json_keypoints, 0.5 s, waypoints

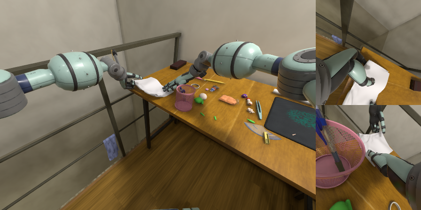R 694 -156 737, -3 -8 -100, 44 89 -9, 29, tips 55 104 74, 26 141 101, 4 155 99, -17 141 101. L 774 81 785, 52 -77 -38, -28 -57 77, 24, tips 15 -20 124, 15 -74 126, 6 -44 74, -10 -41 66. Camera 131 -4 1123, 78 -3 -63, -4 -100 0
{"right": {"points": [697.8, -146.1, 856.8, 683.1, -177.9, 739.5, 704.8, -134.3, 735.1], "thumb": [55.2, 104.0, 74.0], "index": [25.5, 140.5, 100.6], "middle": [3.8, 155.3, 99.3], "ring": [-16.8, 141.0, 101.3]}, "left": {"points": [711.3, 173.2, 830.0, 767.5, 68.5, 802.1, 779.8, 93.6, 767.9], "thumb": [15.1, -19.7, 124.4], "index": [15.0, -74.1, 125.7], "middle": [6.4, -43.6, 74.5], "ring": [-10.3, -40.7, 66.3]}}

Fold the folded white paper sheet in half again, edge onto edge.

{"right": {"points": [698.9, -143.8, 852.3, 683.1, -177.4, 735.8, 704.0, -135.3, 730.4], "thumb": [56.1, 103.6, 74.0], "index": [25.5, 139.3, 102.7], "middle": [4.0, 153.0, 102.0], "ring": [-16.4, 140.2, 101.9]}, "left": {"points": [713.5, 176.1, 827.8, 771.9, 74.3, 797.9, 781.4, 92.0, 773.2], "thumb": [15.2, -27.2, 124.5], "index": [15.1, -62.7, 125.8], "middle": [6.4, -43.7, 74.6], "ring": [-10.3, -40.8, 66.4]}}
